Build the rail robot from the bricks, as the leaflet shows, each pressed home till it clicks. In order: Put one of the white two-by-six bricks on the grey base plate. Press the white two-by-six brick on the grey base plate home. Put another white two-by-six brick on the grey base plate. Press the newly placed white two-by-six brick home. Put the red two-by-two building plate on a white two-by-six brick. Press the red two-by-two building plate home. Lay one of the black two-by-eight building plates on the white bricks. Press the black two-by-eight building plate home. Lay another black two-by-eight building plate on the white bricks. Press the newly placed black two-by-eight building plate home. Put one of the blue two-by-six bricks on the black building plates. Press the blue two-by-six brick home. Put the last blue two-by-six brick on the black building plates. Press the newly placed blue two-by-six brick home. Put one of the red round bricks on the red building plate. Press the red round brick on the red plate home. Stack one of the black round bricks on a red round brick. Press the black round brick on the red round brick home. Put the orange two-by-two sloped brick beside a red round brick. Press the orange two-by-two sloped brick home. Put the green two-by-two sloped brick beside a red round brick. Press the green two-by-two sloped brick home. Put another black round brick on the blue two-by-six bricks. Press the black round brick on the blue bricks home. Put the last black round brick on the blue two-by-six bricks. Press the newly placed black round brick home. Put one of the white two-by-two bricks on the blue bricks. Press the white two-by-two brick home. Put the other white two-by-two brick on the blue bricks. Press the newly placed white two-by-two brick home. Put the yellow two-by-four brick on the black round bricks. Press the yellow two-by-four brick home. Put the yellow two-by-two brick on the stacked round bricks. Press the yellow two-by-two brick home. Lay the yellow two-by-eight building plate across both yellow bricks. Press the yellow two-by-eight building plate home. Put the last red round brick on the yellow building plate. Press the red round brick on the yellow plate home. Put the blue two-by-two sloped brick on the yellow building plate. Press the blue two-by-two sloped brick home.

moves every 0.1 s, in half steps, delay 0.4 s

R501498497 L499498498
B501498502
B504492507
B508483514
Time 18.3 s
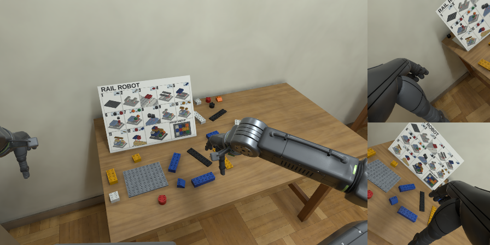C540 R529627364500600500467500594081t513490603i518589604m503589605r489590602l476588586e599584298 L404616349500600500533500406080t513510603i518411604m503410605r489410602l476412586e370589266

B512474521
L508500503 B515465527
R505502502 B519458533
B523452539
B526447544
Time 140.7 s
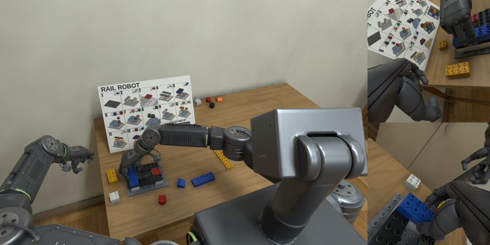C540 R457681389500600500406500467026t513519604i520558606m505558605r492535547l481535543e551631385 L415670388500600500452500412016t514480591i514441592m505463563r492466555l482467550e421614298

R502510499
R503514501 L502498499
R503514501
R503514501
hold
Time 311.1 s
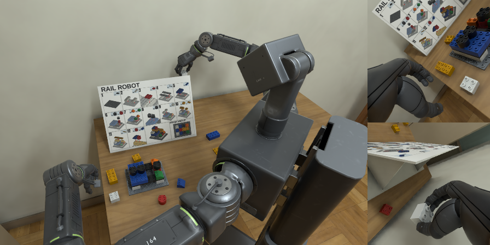C540 R502631513486594532412504452026t512519604i519557605m505558605r492535548l482534543e593598483 L429667366500600500505500400041t513487604i520434605m506433606r491466555l482468550e463618278

R437462362505502502500e455452478
R441494355504502503500e455458478
R441524355502504504500
R448556361499506503500
R455578366497506504500
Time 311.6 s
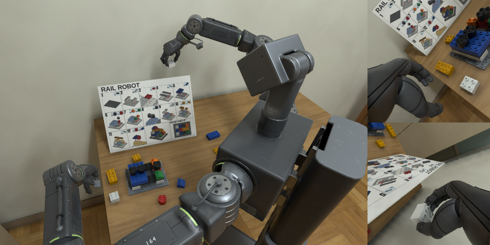C540 R487612491488593536412507453026t512519604i519557605m505558605r492535548l482534543e582586479 L429667366500600500505500400041t513487604i520434605m506433606r491466555l482468550e463618278

R463592369496506504500e442490482
R467598369496506504500e435488477
R467596371496508504500
R466592374496508504500
R462592376495508503500
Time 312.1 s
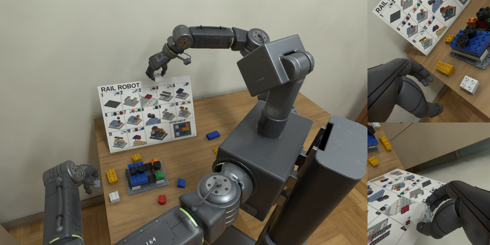C540 R475620462488592537410506457026t512519604i519557605m505558605r492535548l482534543e571581475 L429667366500600500505500400041t513487604i520434605m506433606r491466555l482468550e463618278

R460592377495506503500
R460594377496506504500e389528444
R462594376496506504500e390536437
R460594377496508504500e391548430
R456592381496508504500e392562424
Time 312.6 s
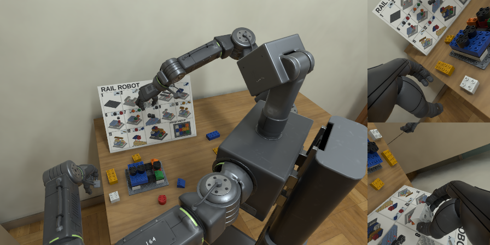C540 R467640435489593536407503462026t512519604i519557605m505558605r492535548l482534543e553580467 L429667366500600500505500400041t513487604i520434605m506433606r491466555l482468550e463618278

R459590393e405568427
R467584412497506504500e421566432
R480574438e447558453
R491562464e469546473
R497546486
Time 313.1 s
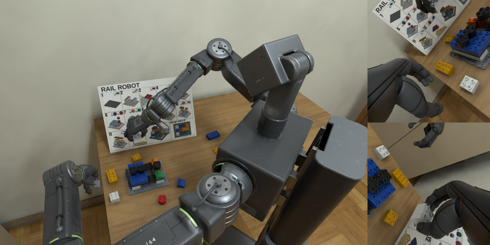C540 R458660409489593534405501467026t512519604i519557605m505558605r492535548l482534543e531590452 L429667366500600500505500400041t513487604i520434605m506433606r491466555l482468550e463618278

R501532497
hold
hold
hold
R503500501
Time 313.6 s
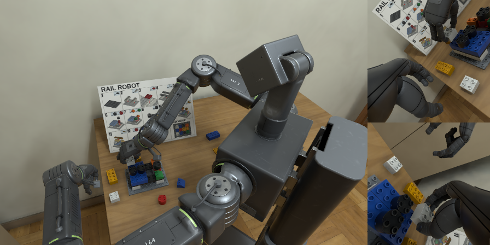C540 R454674399489594533405500469026t512519604i519557605m505558605r492535548l482534543e523599446 L429667366500600500505500400041t513487604i520434605m506433606r491466555l482468550e463618278

hold
hold
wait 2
R505498502
hold
hold
